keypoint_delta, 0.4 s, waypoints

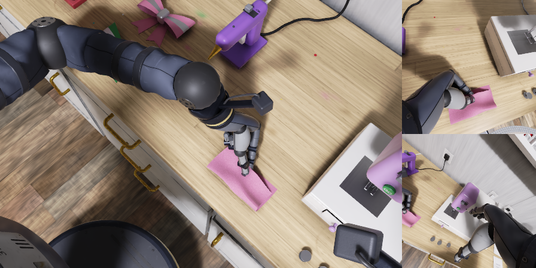R 229 424 24, 0 100 0, 70 0 72, 96, tips 15 -12 123, 21 106 124, 4 106 125, -13 107 122, -28 104 102. L 95 674 203, 13 70 -70, -58 -52 -63, 0, tips 14 -39 125, 16 -53 126, 6 -44 67, -10 -41 59, -22 -41 54. Camera 696, 1 93 37, 100 -1 0

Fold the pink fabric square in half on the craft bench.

R500500500500500500500500500 L506501503498497498503502504t502491497i501508497m500500500r500500500l501500500
